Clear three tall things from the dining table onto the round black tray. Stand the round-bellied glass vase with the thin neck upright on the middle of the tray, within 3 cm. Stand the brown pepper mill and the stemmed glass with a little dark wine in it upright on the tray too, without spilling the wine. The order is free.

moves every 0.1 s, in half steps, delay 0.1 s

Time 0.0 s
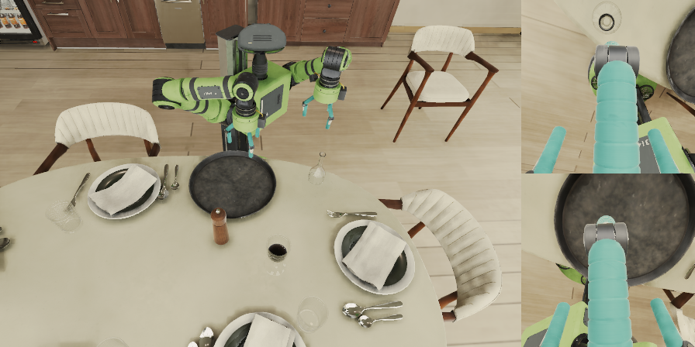C549 R489675430500600500433500426102e426639450 L556667458500600500433500426102e575642517

hold
R500498500 L500498500
R500492500e500492500 L500492500e500492500
R500484500e500484500 L500484500e500484500
R500474500e500474500 L500474500e500474500
R500466500e500466500 L500466500e500466500
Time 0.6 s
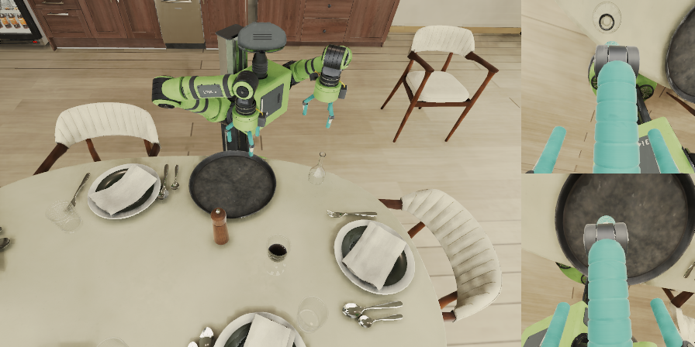C549 R489672430500600500433500426102e426637450 L556664458500600500433500426102e575640517

R500458500e500458500 L500458500e500458500
R500448500e500450502 L500448500e498452500
R500440500e502446502 L500440500e494446498
R500438500e502444502 L500438500e492444500
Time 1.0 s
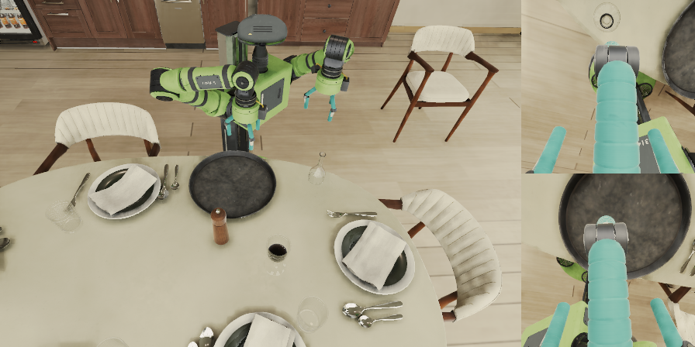C549 R489663430500600500433500426102e426628451 L556655458500600500433500426102e574632517

R500446500e502448500 L500446500e496446500
R500452500e500450500 L500452500e500450500
R500452500e500452500 L500452500e502452500
R500450500e500450500 L500450500e500452500
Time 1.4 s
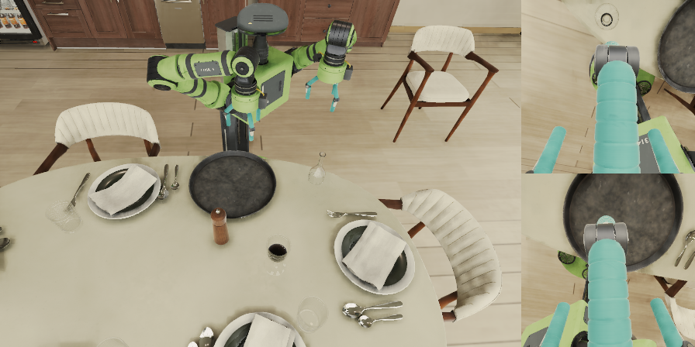C549 R489654430500600500433500426102e426619451 L556646458500600500433500426102e574622517

R500448500e500450500 L500448500e500450500
R500450500e500450500 L500450500e502450500
R500450500e500450500 L500450500e500448500
R500452500e500450500 L500452500e502450500
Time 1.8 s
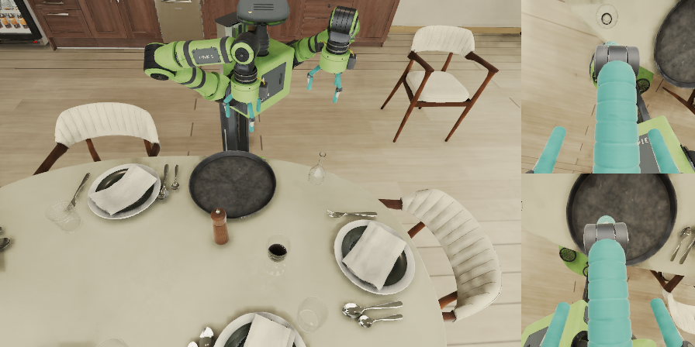C549 R489645430500600500433500426102e426610451 L556637458500600500433500426102e574613517

R500450500e500450500 L500448500e500448500
R500450500e500450500 L500450500e502448500
R500448500e500448500 L500448500e500448500
R500448500e500448500 L500450500e500448500
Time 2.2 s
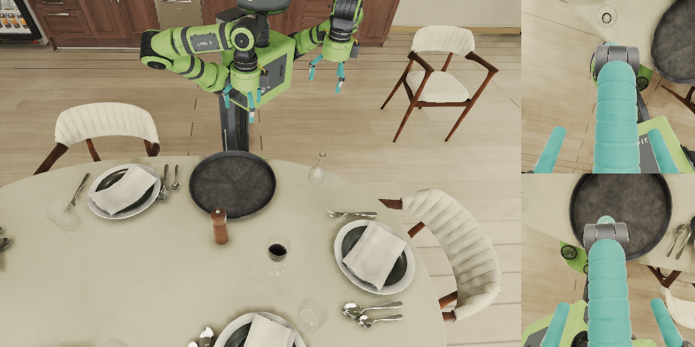C549 R489636430500600500433500426102e426601451 L556628458500600500433500426102e574604517

R500450500e500450500 L500450500e502450500
R500450500e500450500 L500448500e500450500
R500450500e500450500 L500450500e500450500
R500452500e500450500 L500452500e500450500
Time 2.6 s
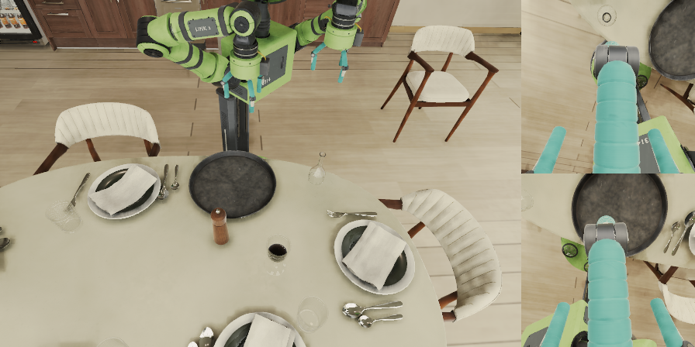C549 R489627430500600500433500426102e426592451 L556618458500600500433500426102e574595517

R500450500e500450500 L500450500e500450500
R500448500e500450500 L500448500e500450500
R500450500e500450500 L500450500e500450500
R500452500e500450500 L500452500e500450500
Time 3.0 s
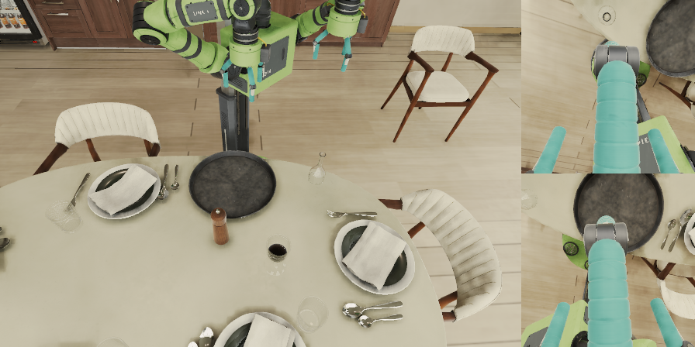C549 R489618430500600500433500426102e426583451 L556609458500600500433500426102e574586517

R500452500e500450500 L500452500e502450500
R500448500e500448500 L500448500e500448500
R500448500e500448500 L500448500e500448500
R500448500e500450500 L500448500e500448500
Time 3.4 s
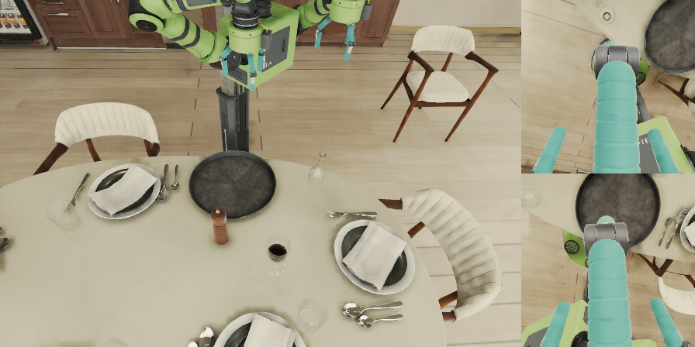C549 R489609430500600500433500426102e426574451 L556601458500600500433500426102e574577517

R500450500e500450500 L500448500e500450500
R500450500e500450500 L500450500e500450500
R500452500e500450500 L500452500e502452500
R500454500e498452500 L500454500e504452500
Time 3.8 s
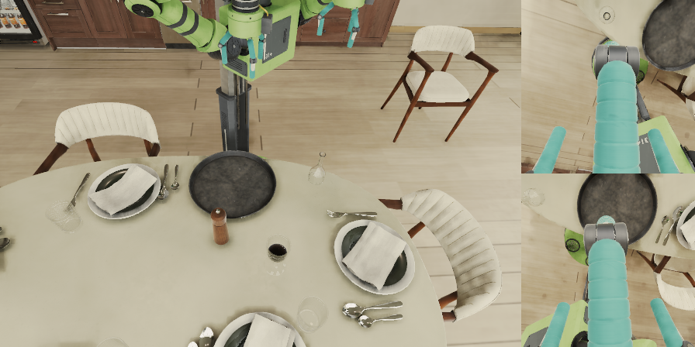C549 R489600430500600500433500426102e426565451 L556592458500600500433500426102e574568517

R500458500e498454498 L502458500e506452500
R500466500e496460496 L502466500e508458502
R500474500e498470498 L500476500e506470502
R500484500e498482500 L500484500e502482500
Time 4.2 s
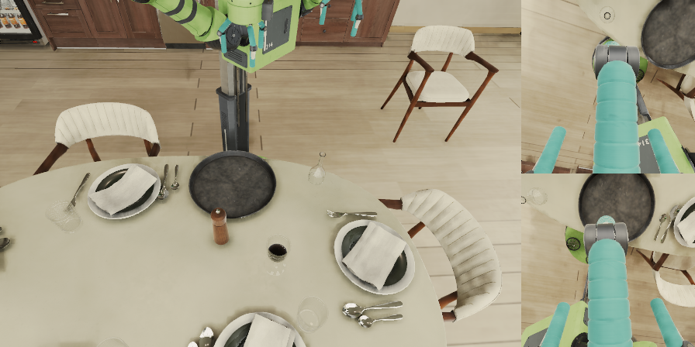C549 R489593430500600500433500426102e426557450 L556585458500600500433500426102e575561517

hold
hold
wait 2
R500500498
R498500490500502496500
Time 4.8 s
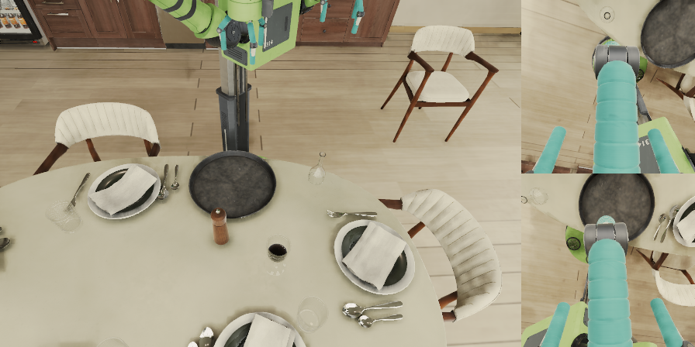C549 R489592430500600500433500426102e426557450 L556584458500600500433500426102e575560517

R497502478500506492500
R494506464503508486500e482522491 L498500498
R490512450505512482500e479532487 L498500498
R485518435505514478500e475542483
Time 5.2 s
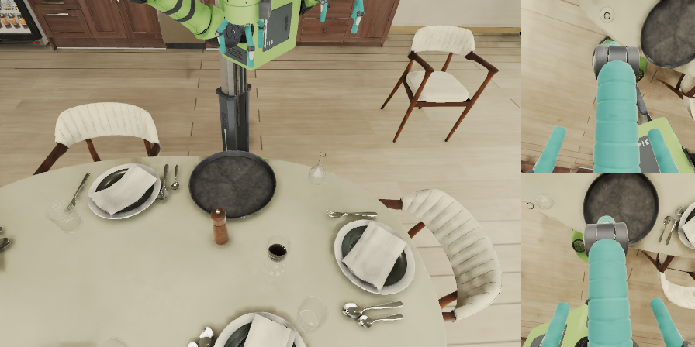C549 R488593425507600501430506429102e423560449 L556584458500600500433500426102e575560517

R482526421505518474500e471554479
R480536409505520472500e471564475
R479550401505522472500e473574471
R479566393507522472500e480582465
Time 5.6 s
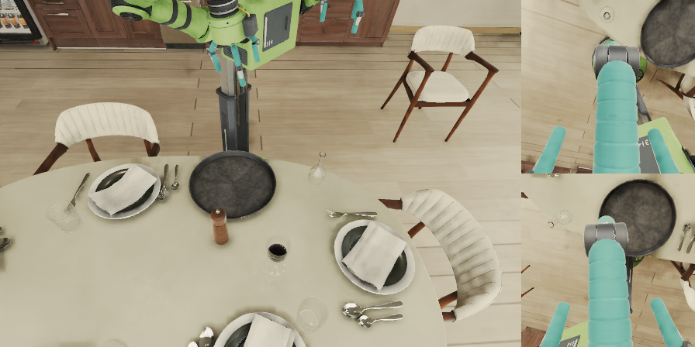C549 R485599410524597503424521438102e418571444 L556584458500600500433500426102e575560517

R481584389507522474500e486588461
R485602387507520478500e494592460
R493622392509518482500e506598454
R505638398509516488500e518598453
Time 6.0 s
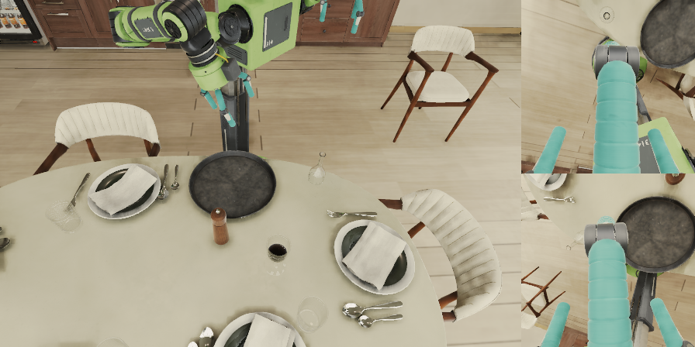C549 R482616390539592505421536450102e417587437 L556584458500600500433500426102e575560517

R518652407506512494500e532596447
R532660419504508500500
R543664432502502504500e554586450
R553662444500498510500e566580451
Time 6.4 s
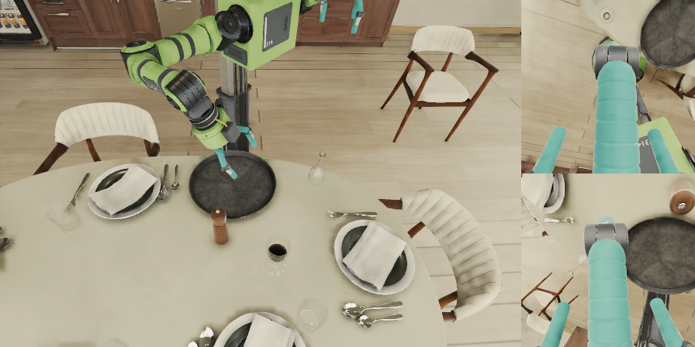C549 R487644375541591507420540456102e424604428 L556584458500600500433500426102e575560517

R560654453497492514500e576564453
R566640461493488520500e582552460
R568622465487484521500e586540462
R565606471483480523500e586530466
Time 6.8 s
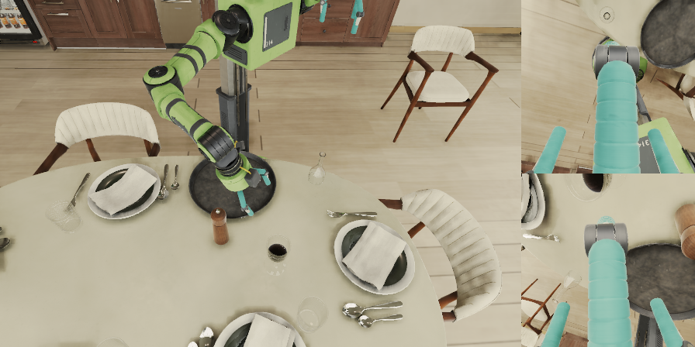C549 R498670367531595507419531450102e439615420 L556584458500600500433500426102e575560517

R561588471481478525500e583518474
R553570470479478525500e579510478
R547552470479478523500e575506481
R541538470479480521500e567502487
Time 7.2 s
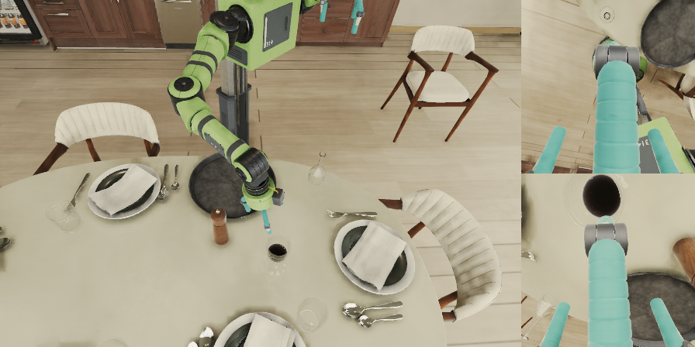C549 R508684362517599500424513436102e453618415 L556584458500600500433500426102e575560517

R537524472479480519500e558498491
R529514475481484517500e548496492
R523508479483486513500e538496494
R515504485490492510500
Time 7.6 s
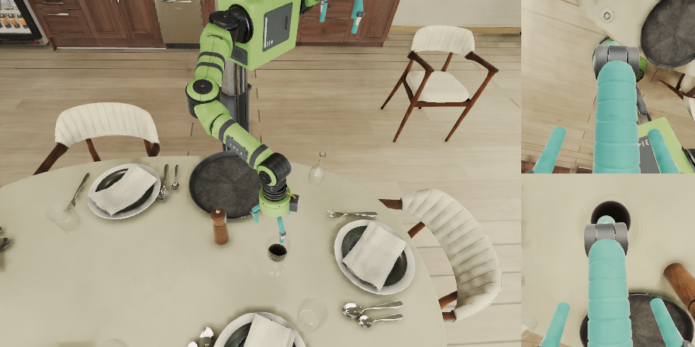C549 R513687358506599490431497428102e463617414 L556584458500600500433500426102e575560517

R508500490494494506500
hold
hold
hold
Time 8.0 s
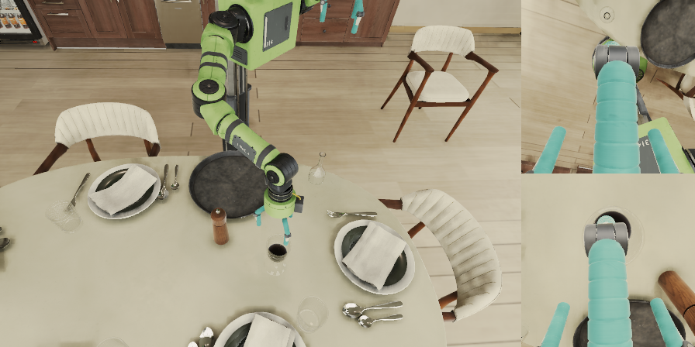C549 R515687356504599487433493426102e465617414 L556584458500600500433500426102e575560517

R501508486494500498500
R501518472490500496500
R502542458488500495500
R502560456488500495500
R502570464490500498500
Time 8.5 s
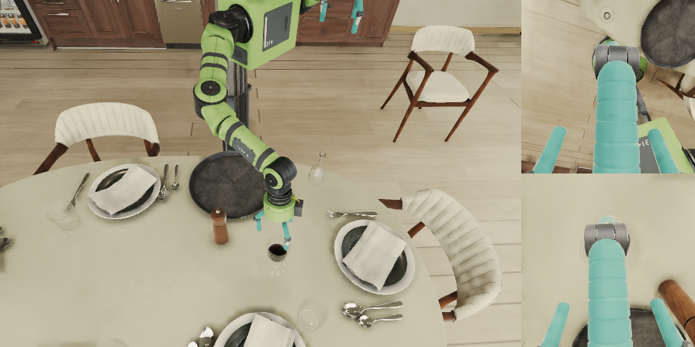C549 R515692351506598482433491427102e469621414 L556584458500600500433500426102e575560517

R501568478
R502554490
R502538496
R502520498
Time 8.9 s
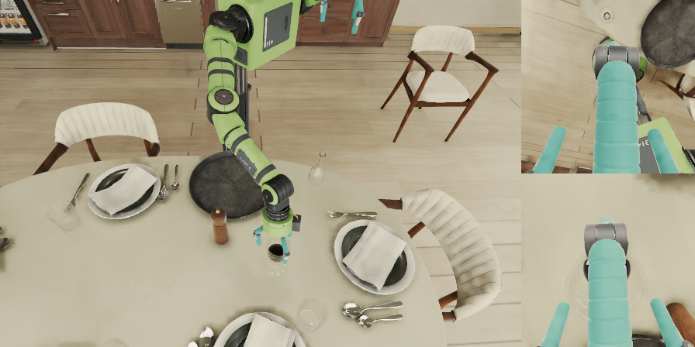C549 R515703348507598479433489427102e476626416 L556584458500600500433500426102e575560517

R500510500
hold
R500502500500500500465
hold
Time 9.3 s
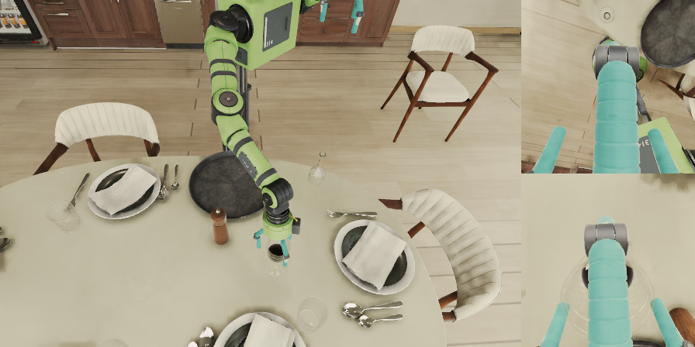C549 R515705347507597479433489427102e476627416 L556584458500600500433500426102e575560517

hold
hold
hold
hold
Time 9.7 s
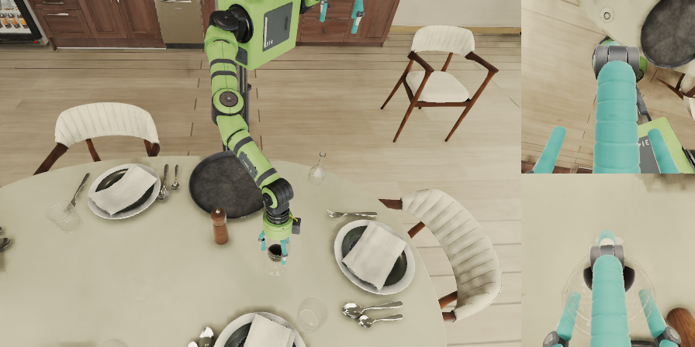C549 R515705347507597479433489427076e477627416 L556584458500600500433500426102e575560517

R498498500
R498488500
R498472502
R500450508
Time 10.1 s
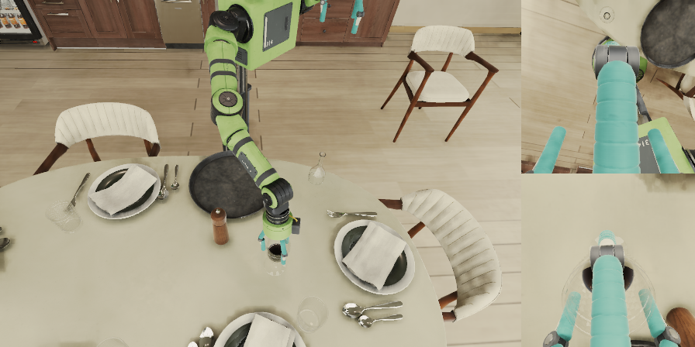C549 R515704348507598479433489427076e475626416 L556584458500600500433500426102e575560517

R495436516
R495438518
R493454516e462468494
R498474510e482482495
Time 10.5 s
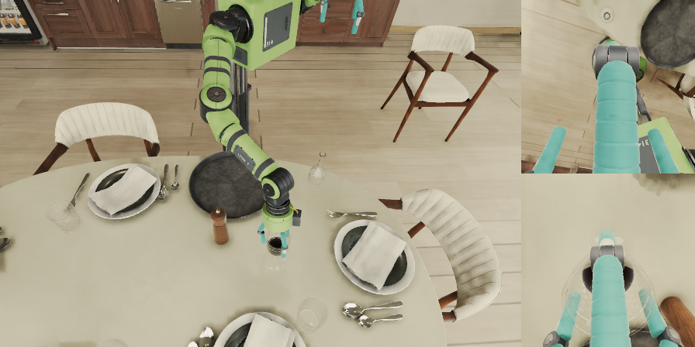C549 R514694350507597478433489427075e467621414 L556584458500600500433500426102e575560517

Re492490498
hold
hold
hold
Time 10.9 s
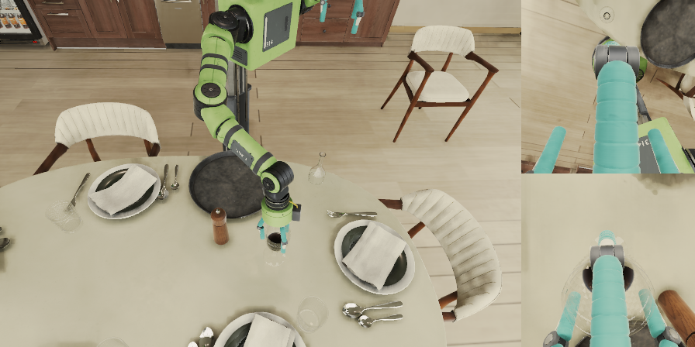C549 R514692351507597479433489427075e466620414 L556584458500600500433500426102e575560517

hold
hold
R493496516500504500500
R484496535500508500500
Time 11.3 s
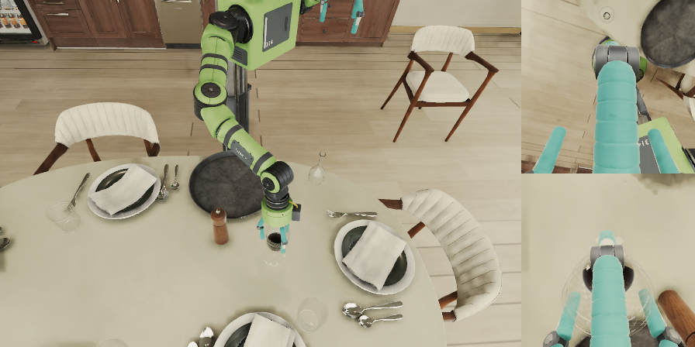C549 R514692351507597479433489427075e465619414 L556584458500600500433500426102e575560517

R469498561500514500500
R460498582500518500500
R451498598500520500500
R449496604502522500500
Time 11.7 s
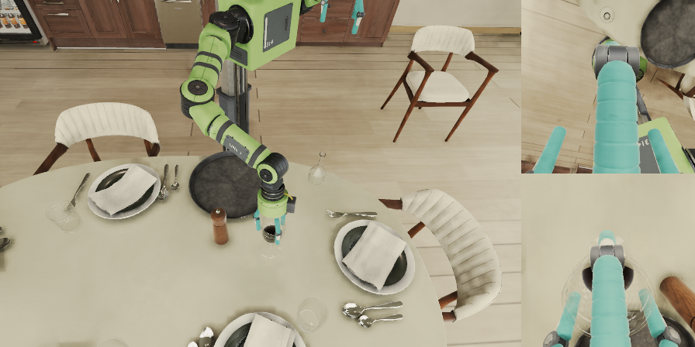C549 R509692361505597477426488433075e450617416 L556584458500600500433500426102e575560517

R449498606502522500500
R449500604502522500500
R449500604502522500500
R449498604502522500500
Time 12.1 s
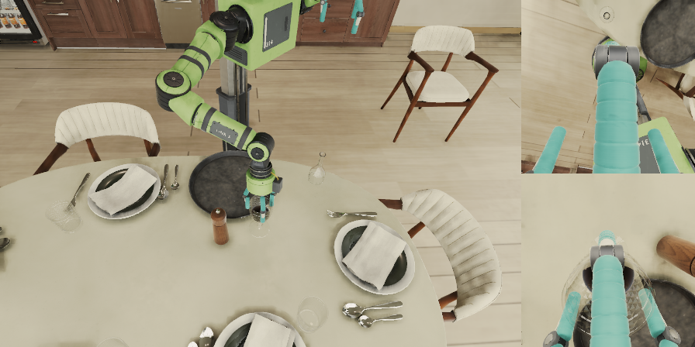C549 R500692380502597477418489444075e436614421 L556584458500600500433500426102e575560517

R449498606502522500500
R449500604502522500500
R453514598502522500500
R460530586502518500500
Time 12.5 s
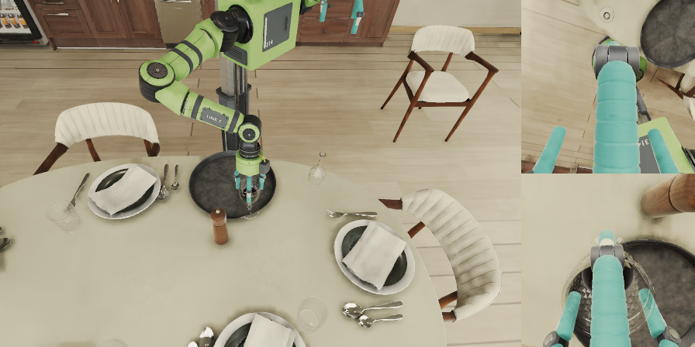C549 R491692398500597477411489456075e427610426 L556584458500600500433500426102e575560517

R471548561502512502500
R482554535502508502500
R493546514
R498530504
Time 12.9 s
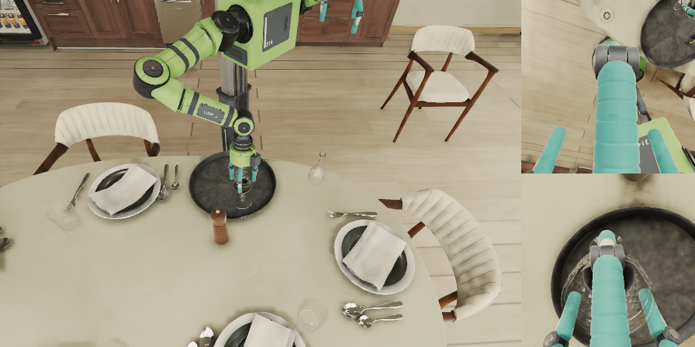C549 R486701408497597478408489463075e426612426 L556584458500600500433500426102e575560517

R500514502
R500504502
hold
hold
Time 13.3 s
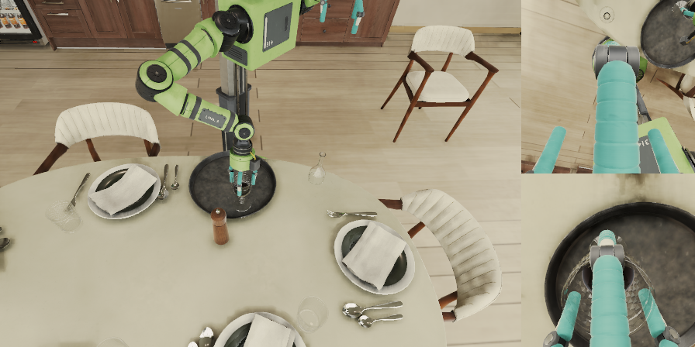C549 R486703409497597478408489463075e427613426 L556584458500600500433500426102e575560517

hold
R500500500500500500524
hold
hold
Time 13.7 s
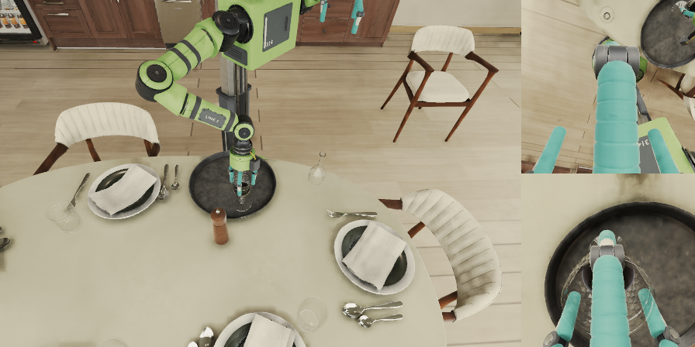C549 R486703409497598478408489463082e427613426 L556584458500600500433500426102e575560517

hold
R500498500
R500484502
R502462504
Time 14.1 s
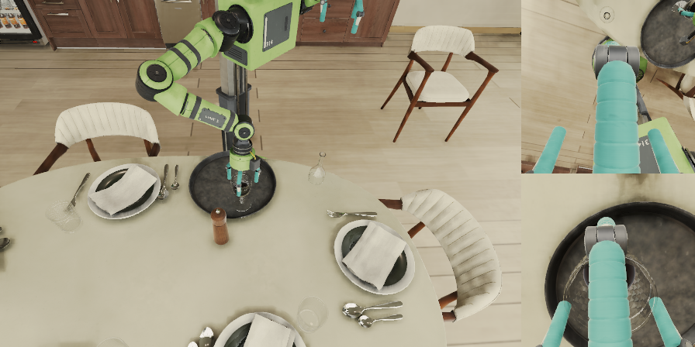C549 R486703409497597478408489463100e427613426 L556584458500600500433500426102e575560517

R504430508
R513408515500500500495
R541416528502500500500
R574438539506500500489
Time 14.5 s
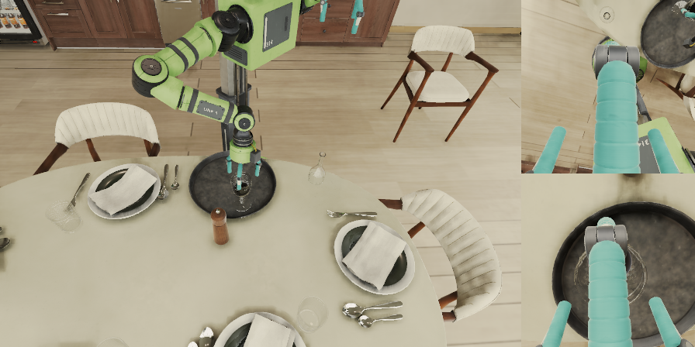C549 R487691410497597478408489463095e424609428 L556584458500600500433500426102e575560517

R602470547510500500500e584528450
R616492547510500498494
R622504548510500498500
R622506552510500498494
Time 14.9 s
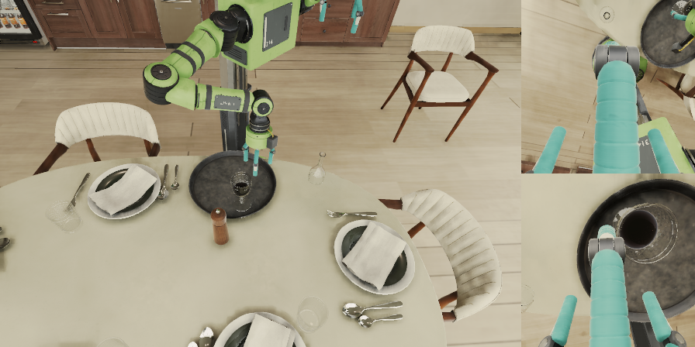C549 R505685418498598483408492462082e441615419 L556584458500600500433500426102e575560517

R622506554510498498500
R620506552510498498494
R620506552510500498500
R622506550510500498495e624522498
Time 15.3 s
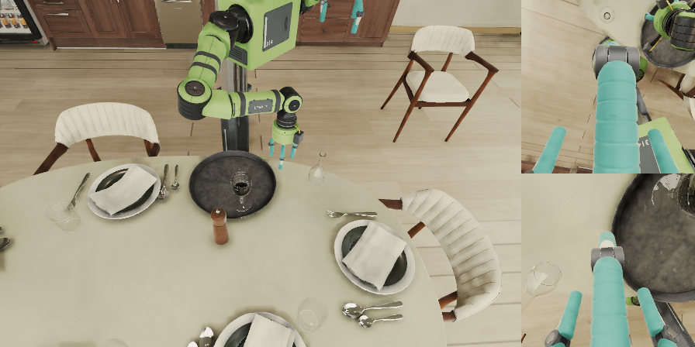C549 R526687428498599489408494462069e463622415 L556584458500600500433500426102e575560517

R622506552510500498500e622518506
R620506550510500496495e617518515
R614506549510500496500e609520523
R604504545508500496500e599514527
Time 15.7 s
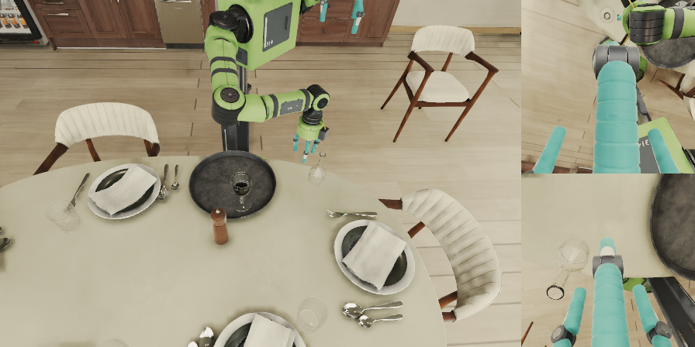C549 R548688437499600496408497462059e485625417 L556584458500600500433500426102e575560517

R582504536506500498497
R559504525504500498500
R531502513
hold
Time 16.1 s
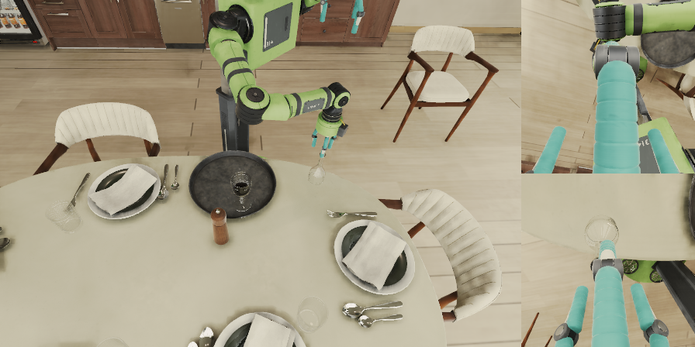C549 R562689443499600499408499462056e496626421 L556584458500600500433500426102e575560517

hold
hold
hold
R498514498
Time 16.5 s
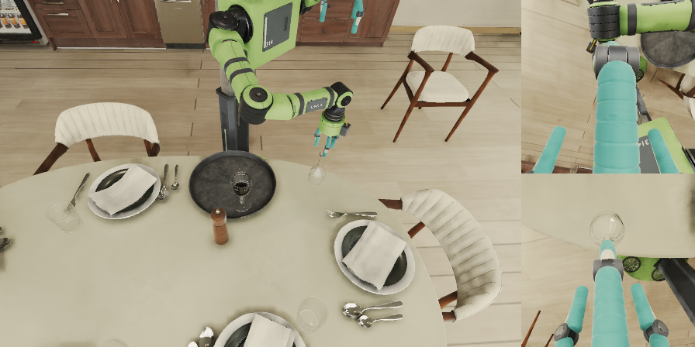C549 R562689443500600500408500462056e496626421 L556584458500600500433500426102e575560517

R498530496
R496554496
R498570496
R498574500
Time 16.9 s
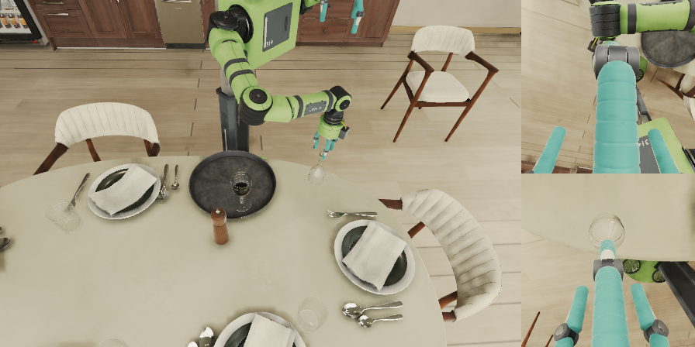C549 R562695443500600500408500462056e496630422 L556584458500600500433500426102e575560517

R500564500
R500548500
R500532500
R500518500
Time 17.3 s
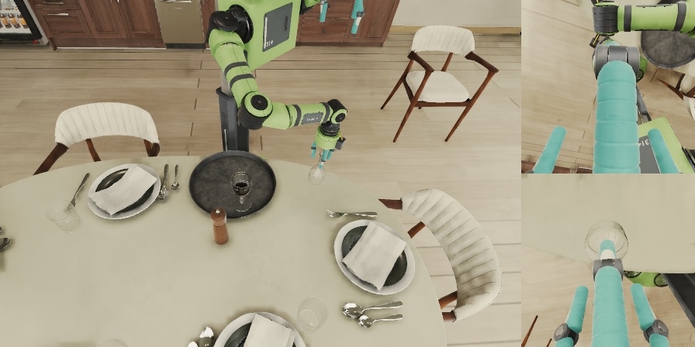C549 R562706442500600500408499462056e496635424 L556584458500600500433500426102e575560517

hold
hold
R500500500500500500460
R500500500500500500460
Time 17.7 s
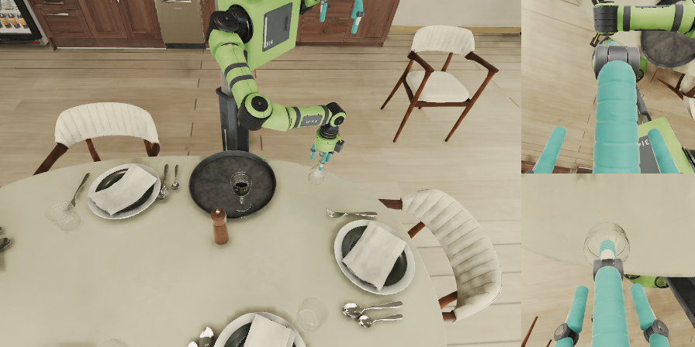C549 R562707443500600500408500462055e496635424 L556584458500600500433500426102e575560517

R500500500500500500460
hold
hold
hold
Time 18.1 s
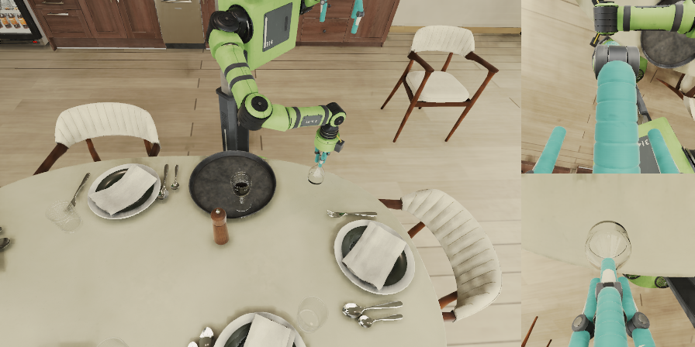C549 R562707442500600500408500462019e496635424 L556584458500600500433500426102e575560517

R500498500
R500486500500500500490
R500472500
R500450500e499472488
R500440500
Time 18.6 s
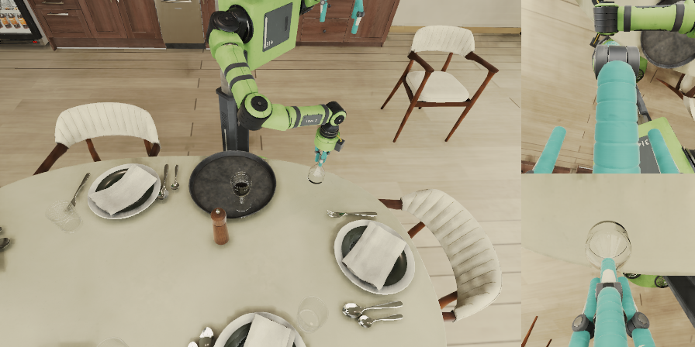C549 R562704442500600500408500461018e496633423 L556584458500600500433500426102e575560517

R500442500
R500458500
R500476500
R500490500
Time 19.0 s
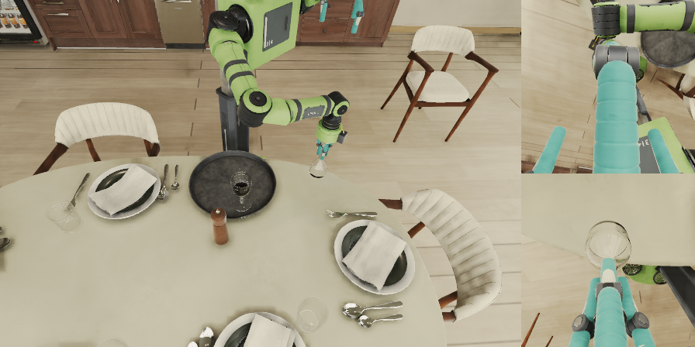C549 R562695443500600500408500462018e496629422 L556584458500600500433500426102e575560517

hold
hold
R482498499
R458498496
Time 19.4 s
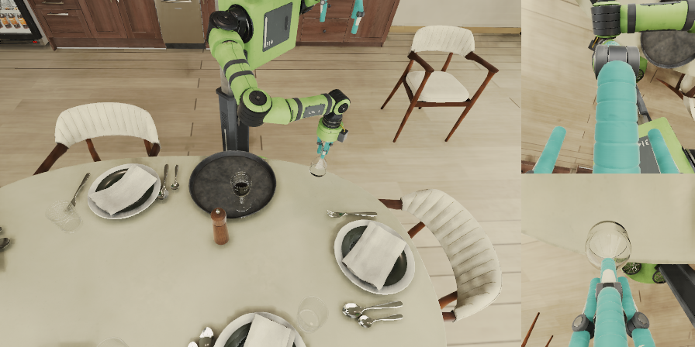C549 R561695442500600500408500462018e495629421 L556584458500600500433500426102e575560517

R424500493
R398500489
R378500488
R371498486
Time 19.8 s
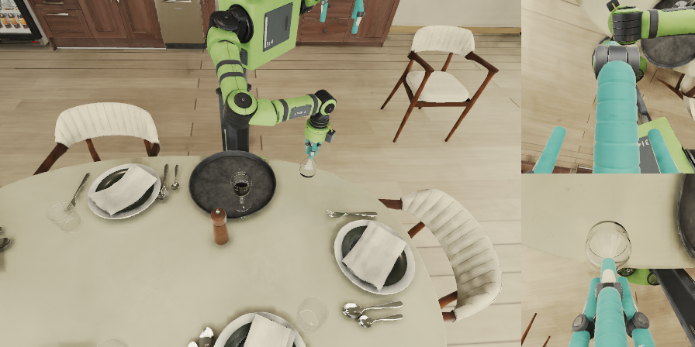C549 R545695441501600499408500461018e480629417 L556584458500600500433500426102e575560517

R367500486e372474488
R366500488
R366500488502500502500
R366500488
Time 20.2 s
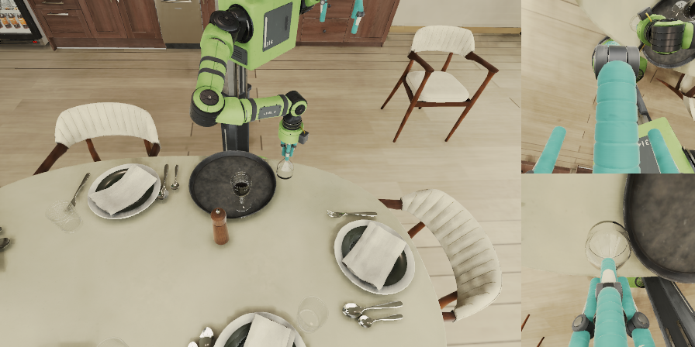C549 R522695438501600500408500462018e457624416 L556584458500600500433500426102e575560517

R367498486
R364500488
R366498488
R368502488
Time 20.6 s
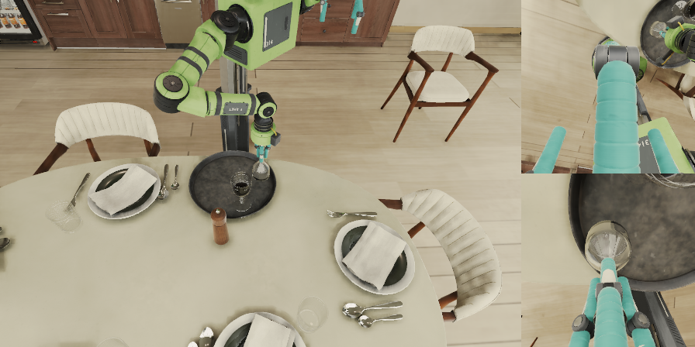C549 R498695436500600500408500461018e433615423 L556584458500600500433500426102e575560517

R376512488
R388526489
R418544492
R452556494
